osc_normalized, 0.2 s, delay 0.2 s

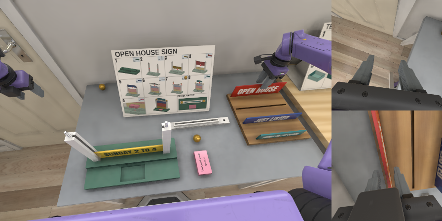R 581 -521 858, 0 0 -100, -100 -1 0, 32. L 545 466 943, 28 15 -95, 17 -98 -11, 54. Base. Head -6 56. Camera 121 -8 1384, 56 -6 -83, -10 -99 0

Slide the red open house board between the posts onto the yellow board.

[0.000, 0.000, -0.007, 0.000, 0.000, 0.000, 0.32, 0.000, 0.000, 0.000, 0.000, 0.000, 0.000, -0.16, 0.000, 0.000, 0.000, 0.000, 0.000]
